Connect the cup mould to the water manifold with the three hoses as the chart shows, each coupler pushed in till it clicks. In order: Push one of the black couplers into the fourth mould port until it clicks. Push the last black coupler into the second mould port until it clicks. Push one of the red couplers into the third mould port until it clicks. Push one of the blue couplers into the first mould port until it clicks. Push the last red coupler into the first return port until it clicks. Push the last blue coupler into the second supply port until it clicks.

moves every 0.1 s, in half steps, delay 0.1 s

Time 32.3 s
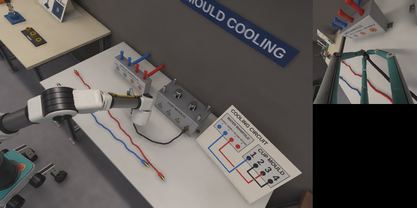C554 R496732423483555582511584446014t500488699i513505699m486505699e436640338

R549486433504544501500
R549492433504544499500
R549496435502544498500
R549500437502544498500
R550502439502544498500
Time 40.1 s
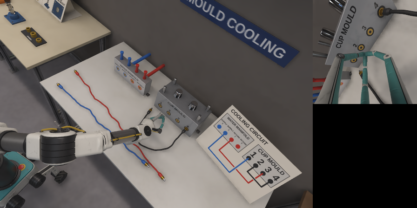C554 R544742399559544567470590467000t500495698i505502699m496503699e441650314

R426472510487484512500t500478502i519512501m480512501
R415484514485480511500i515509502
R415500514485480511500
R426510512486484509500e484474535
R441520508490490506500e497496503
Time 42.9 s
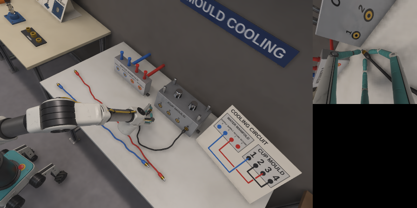C554 R526752413541559570469581450030t500479699i519511700m481511699e440645332

R498510500
hold
Ri501504501m500504501
Ri501505501
Rt500505500i496501501m504501501
hold
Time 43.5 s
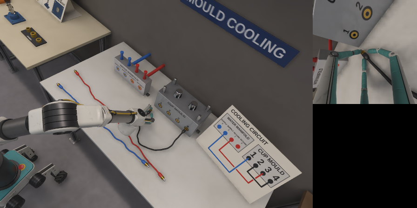C554 R526753414542558570470581450028t500479700i518507699m482507699e440646332

Rt500505500i495501501m505501501
R496502499t500505500i495501500m505500500
Rt500505500i495500500m505500500
Rt500501500i498502500m502502500
Rt500504498i493499498m507499498
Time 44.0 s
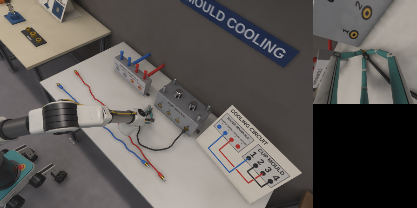C554 R526754414542558570470581450016t500485700i514505699m486505699e441646332

Rt500506497i491498497m509498497
hold
hold
Ri492499498
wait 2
R496498499
R496496499
R496492499
R496488499
R496482499t500503500
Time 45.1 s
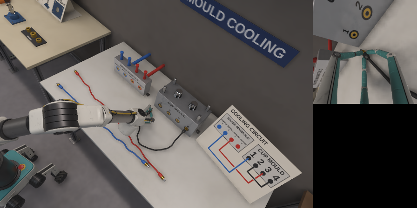C554 R526753414542558570469581450014t500488698i513505699m487505699e440646332

R496476499
R497470497i492497497
R497462493
R503452484502502498500e489484495
R510442474505506497500
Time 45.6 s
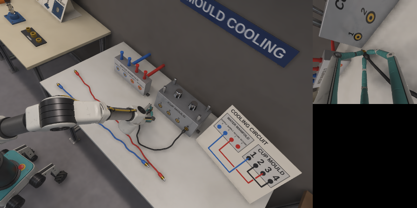C554 R527747413542558570469581451014t500488699i513505699m487505699e437641332

R520448447508514493500
R528456428510518492500i491497497
R535478415512522490500
R538496418512522490500
R541516445510518492500
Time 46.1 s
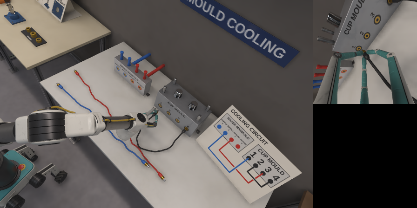C554 R534739398554550567468587461014t500488699i513505699m487505699e436643314

R542524474507514495500
R538520504m508498497
R529514517
R519504518m509498497
R509500514500500498500t500501499
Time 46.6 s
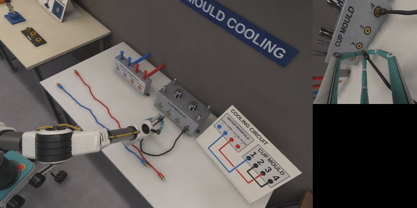C554 R543743397559547565468588466014t500488699i513505699m487505699e441651311

R505498507
hold
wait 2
R496496499
hold
Rt500501500
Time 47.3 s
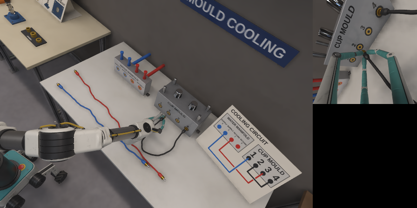C554 R544743398559547566468588466014t500488698i513505699m487505699e441652312

R498496500i491498497
R503496503498500502500
R508496512495500505500
R511496517493500505500
R508498518495500503500
R509498514
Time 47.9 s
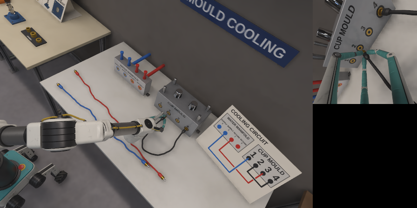C554 R546744400558550564466587463014t500487699i513505699m487505699e441648323

R510496512i491497497
R510496512
R509494514
R508494512t500502500
R508494510
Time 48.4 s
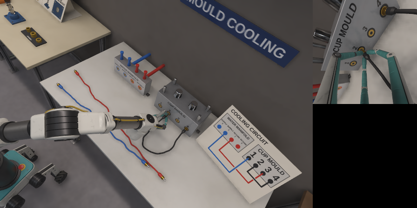C554 R549744403558551564466586463015t500488698i513506699m487506699e442649328

R505496507t500501500
hold
R500496502
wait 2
Ri493498498m507498498
R498498500i498499499m502499499
Rt500499500i501500500m499500500
Rt500498500i501501500m499501500
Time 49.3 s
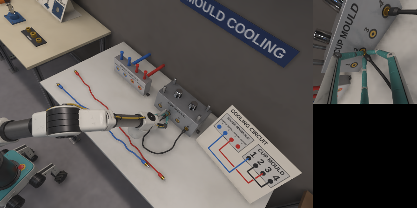C554 R550744404558550564466586463016t500488699i514506699m485506699e442650330

Rt500497500i501501500m499501500
Rt500497500i502502500m498502500
Rt500495500i504503500m496503500
Rt500495500i503503500m497503500
Rt500496500m499502500
Rt500497501i500502500
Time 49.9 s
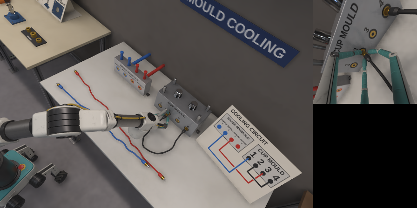C554 R550744404558550564466586463027t500481699i518509699m482510699e442650330

R492498492502500498500
R485500486505500495500
R475500476507500495500
R470502471508500493500e508536408
R470502471508500493500e506542407
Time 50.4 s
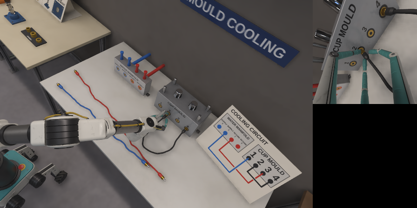C554 R547744401559547565468588466029t500479700i518510699m482510699e443652318

R473504476e506548417
R481502486503500497500e504536452
Re504520482
hold
Rt500503500i498499500m502499500
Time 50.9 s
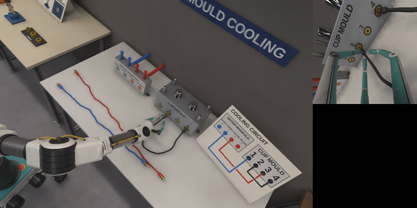C554 R544745398561544566470590468029t500479700i518510699m482510699e443658305

Rt500505500i497498500m504498500
Rt500505500i497498500
Rt500505500i497498500m504498500
Rt500505500i497498500m504498500
Rt500505500i497498500m504498500
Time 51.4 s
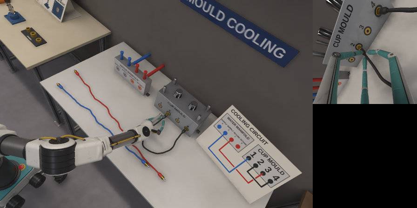C554 R544745398561544566470590468016t500487700i513508699m487507699e443658305

Rt500505500i497498500m504498500
Rt500505500i497498500m504498500
Rt500501500i497498500m504497500
Rt500499500i497498501m504497500
Ri496498501m505496500
Ri495498500m505496499
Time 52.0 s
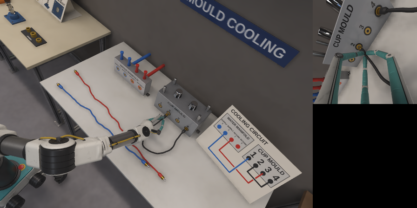C554 R544745398561544566470590468008t500490700i509505700m490506701e443658305

Ri494497500m507496499
Ri493497499m503498499
Rt500501499i497499498m504498498
R503490505t500507498i490495496m511494496
R506486510t500503500i497499499m504498498
R509482514t500503501i498500500m503499499
R513484517t500504500i498499499
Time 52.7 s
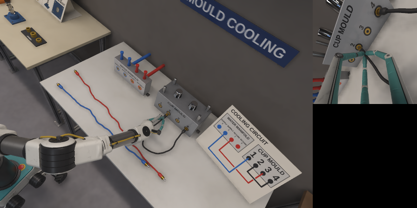C554 R545744398561544566470590467006t500493699i508505700m490506701e443657307

R514488519t500505500m503498499
R514486521t500503499i494494497m507494497
R515490524t500505498i488491495m512490495
R509494516
R500498502
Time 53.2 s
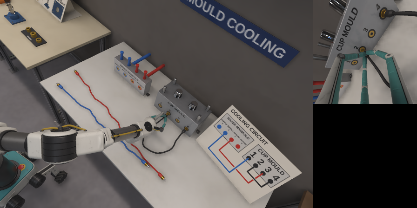C554 R548742402561544566470590468002t500499698i510503700m489503700e443655314

R487510485t500503499m511497496
R479512475t500505498i486496495m512497496
R478512477t500504499i488498497m511499497
R485510484
hold
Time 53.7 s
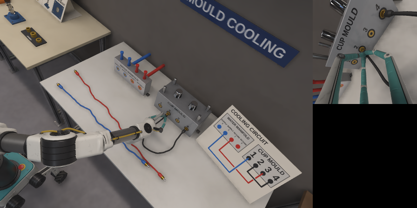C554 R546743399561544567471590468000t500498698i508501700m491500699e443657308

Ri488496496
R495500497500500500500
Rm511497496
hold
Rm510498496
Rt500499499i494499497m506500498
Rt500489500i503505498m497505499
Rt500482501i510509499m491509500
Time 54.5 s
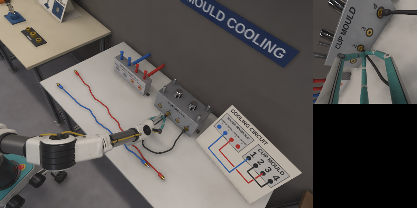C554 R545743399561543567471590468000t500497698i508501700m492501699e443657307

R496498499m490511501
Ri508506501m490510501
Rm497503500
Ri501501500m500499500
hold
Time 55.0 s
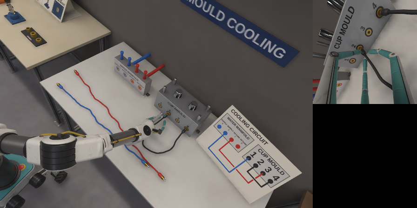C554 R545744399561544567470590468029t500480699i518511699m481511699e443657307

R494500499m501499500
R493504496
R493506496
R493506496
hold
hold
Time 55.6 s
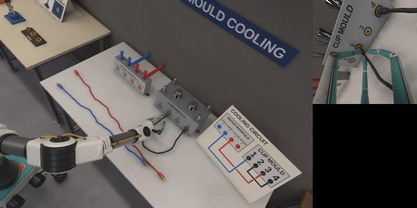C554 R545746398561544567470590468029t500480699i518511699m482511699e443659306

hold
Rt500503500i499499500m502498500
Rt500505500i497498500m504497500
hold
Rt500505500i497498500m504498500
Rt500499500i497498500m504498500
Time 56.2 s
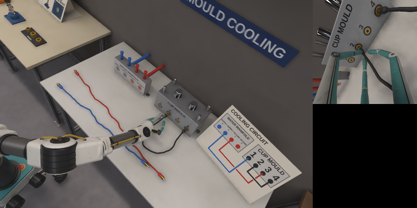C554 R545746398561544567470590468021t500483700i515509699m486508699e443659305

Rt500499500i497498500m504498500
Ri497498500m504498500
Ri497498500m504498500
Ri497498500m504498500
Ri497498500m504498500
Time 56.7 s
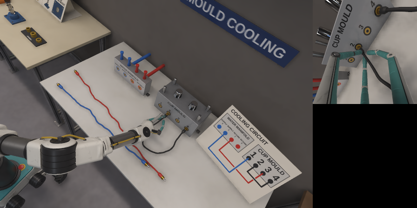C554 R545746398561544567470590468013t500483700i511506699m492505699e443659305

Ri497498501m505497500
Ri497498501m505497500
Ri496498500m505497500
Ri495497500m506496500
Ri494497499m507496499
